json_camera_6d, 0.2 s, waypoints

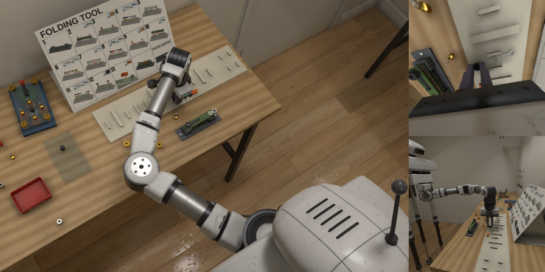R -98 -130 1454, -10 43 90, -56 -77 31, 15. Base. Camera 2143, 10 -43 -90
{"arm": {"position": [-0.098, -0.130, 1.454], "rotation": [-0.824, 0.472, -0.313, -0.558, -0.771, 0.306], "gripper": 0.015}, "base": [0.000, 0.000, 0.000]}

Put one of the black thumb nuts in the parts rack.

{"arm": {"position": [-0.099, -0.125, 1.463], "rotation": [-0.823, 0.474, -0.314, -0.560, -0.771, 0.303], "gripper": 0.000}, "base": [0.000, 0.000, 0.000]}
